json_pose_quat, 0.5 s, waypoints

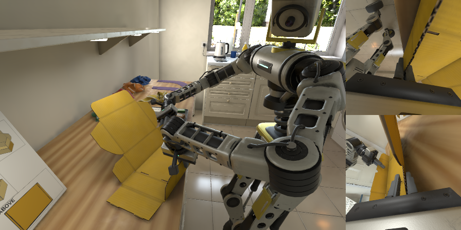R 473 -112 45, 14 93 -34, 68 -34 -65, 16. L 390 147 43, -20 -44 -87, 89 -45 2, 3. Base. Camera 448 740 487, -2 -92 -40, -100 1 2
{"right": {"position": [0.473, -0.112, 0.045], "rotation": [0.508, -0.774, -0.269, -0.264], "gripper": 0.016}, "left": {"position": [0.390, 0.147, 0.043], "rotation": [0.141, 0.826, 0.505, -0.209], "gripper": 0.003}, "base": [0.000, 0.000, 0.000]}

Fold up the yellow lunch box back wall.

{"right": {"position": [0.480, -0.116, 0.052], "rotation": [0.516, -0.771, -0.261, -0.267], "gripper": 0.033}, "left": {"position": [0.390, 0.146, 0.043], "rotation": [0.145, 0.826, 0.504, -0.208], "gripper": 0.000}}
